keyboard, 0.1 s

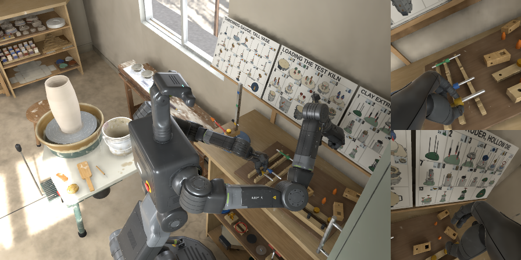R 522 952 971, -3 98 19, 99 5 -10, 36, tips 15 21 124, 24 72 125, 6 72 125, -10 40 66, -21 39 59. L 317 1232 1065, 18 96 -20, -74 0 -68, 3, tips 15 -34 124, 15 -62 125, 7 -44 65, -10 -41 57, -21 -41 52. Base. Camera 1315, 0 67 74, 100 0 0

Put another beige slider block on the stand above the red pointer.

R> f4 w1 e1 z3 thumb 1 -3 0 index 0 3 0 middle 0 3 0 L> a2 r1 w2 x3 index 0 1 0 middle 0 -1 -1
